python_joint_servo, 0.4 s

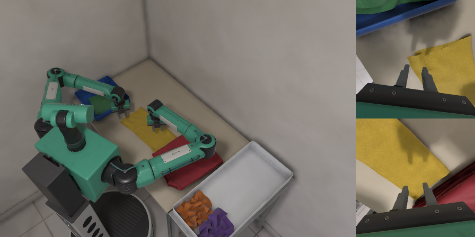R joints 89 34 -94 113 -93 85 42, 507 -96 104, 0 0 -100, 61 -79 0, 35. L joints 86 45 -98 117 -97 82 -62, 497 174 64, -1 0 -100, 71 -70 -1, 30. Torso joints 613. Base. Camera -299 -758 1543, 52 33 -79, 54 -84 0
right.servo_j([1.548, 0.588, -1.649, 1.968, -1.629, 1.492, 0.726])
right.gripper.move(0.035)
left.servo_j([1.504, 0.779, -1.708, 2.039, -1.696, 1.432, -1.076])
left.gripper.move(0.030)
torso.move(0.613)
base.move(0.000, 0.000, 0.000)

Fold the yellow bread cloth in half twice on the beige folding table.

right.servo_j([1.532, 0.608, -1.666, 2.059, -1.659, 1.481, 0.509])
right.gripper.move(0.030)
left.servo_j([1.480, 0.781, -1.702, 2.061, -1.725, 1.433, -0.801])
